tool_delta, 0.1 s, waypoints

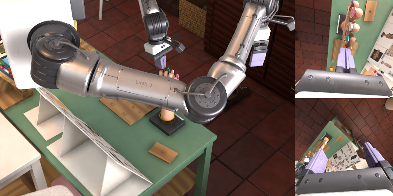R 290 791 1013, 0 100 0, 14 0 -99, 94. L 34 1066 1290, 12 98 -13, -72 -1 -69, 1. Camera 1350, -1 69 72, 100 2 0

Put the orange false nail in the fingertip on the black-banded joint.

R500500500 L505500502501485501499
